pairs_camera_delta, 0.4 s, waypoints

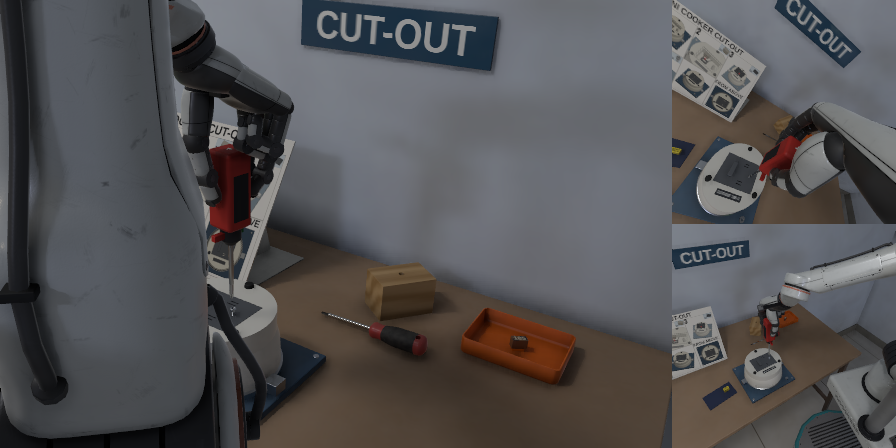R -138 -51 816, -5 92 40, 61 -29 74, 36, tips 21 38 176, 33 95 178, 9 95 178, -14 61 80, -31 60 72. Base. Camera 590, 5 -92 -39

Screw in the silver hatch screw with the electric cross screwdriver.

position x=+1 y=+12 z=+4 rotation rx=-0.1 ry=+0.0 rz=+0.1 grip=-15 thumb thumb_x=+2 thumb_y=+26 thumb_z=-7 index index_x=-2 index_y=-14 index_z=-4 middle middle_x=-1 middle_y=-14 middle_z=-5 ring ring_x=+0 ring_y=+0 ring_z=+0 little little_x=+0 little_y=+0 little_z=+0
